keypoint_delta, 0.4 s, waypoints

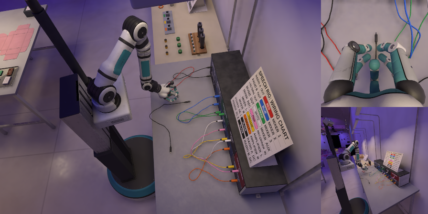R -62 1279 894, 67 74 7, -53 54 -65, 27, tips 0 -24 147, 23 -8 147, 11 15 146, 12 -17 93, -18 -5 147. Base. Camera 2225, -11 84 53, 99 13 0

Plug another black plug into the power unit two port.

R502531493497503497503498502t500500500i500500500m500499500r500500500l500500500 B500500500
